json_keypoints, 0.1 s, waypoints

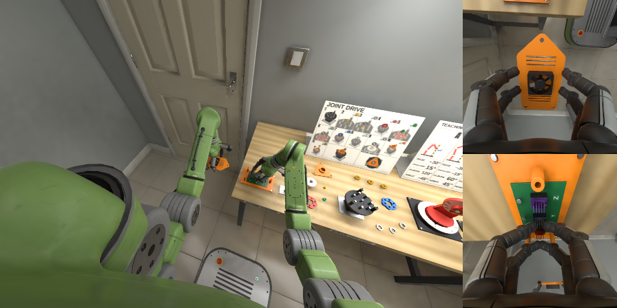R 517 54 43, -2 46 -89, -100 -3 0, 7, tips 19 -11 145, 18 12 146, -18 4 145, -18 -5 145. L 477 253 110, 0 0 -100, -100 -5 0, 67, tips 18 42 146, 18 -40 147, -18 -41 146, -18 42 147. Base. Camera 105 28 710, 58 22 -79, 35 -94 0
{"right": {"points": [519.2, -0.8, 149.9, 531.0, 54.7, 43.3, 503.8, 53.8, 43.3], "thumb": [18.8, -11.2, 145.5], "index": [18.4, 12.0, 146.3], "middle": [-18.4, 4.4, 144.8], "ring": [-18.4, -4.7, 145.0]}, "left": {"points": [476.7, 253.6, 229.8, 433.5, 251.1, 109.8, 519.9, 255.2, 109.8], "thumb": [18.4, 42.1, 146.5], "index": [18.4, -40.4, 146.6], "middle": [-18.4, -40.7, 146.4], "ring": [-18.4, 41.7, 146.6]}, "base": [0.0, 0.0, 0.000]}

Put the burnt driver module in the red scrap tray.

{"right": {"points": [519.7, -1.0, 153.4, 527.8, 53.6, 46.4, 507.8, 53.0, 46.5], "thumb": [18.6, 17.4, 128.5], "index": [18.4, -30.2, 116.5], "middle": [-18.4, -33.0, 115.5], "ring": [-18.4, 33.8, 115.6]}, "left": {"points": [476.5, 252.7, 231.3, 440.6, 251.4, 111.4, 512.1, 254.2, 111.3], "thumb": [18.4, 28.3, 144.7], "index": [18.4, -19.8, 142.9], "middle": [-18.4, -19.7, 143.4], "ring": [-18.4, 19.9, 142.8]}, "base": [-0.3, 0.3, 0.000]}
